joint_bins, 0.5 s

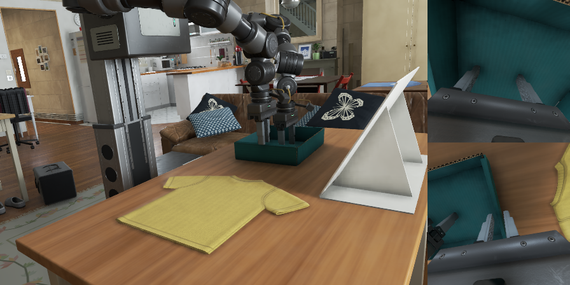R joints 81 -4 -118 77 -62 -3 -2, 482 -3 77, 1 0 -100, -9 -100 0, 22. L joints 72 19 -113 80 -59 -12 -34, 499 177 15, 0 0 -100, -9 -100 0, 80. Torso joints 835. Base. Camera 862 -961 338, -49 84 -24, 87 49 -8

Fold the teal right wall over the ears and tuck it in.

128 126 128 127 128 127 129 1 128 128 128 128 128 128 128 186 128 128 128 128
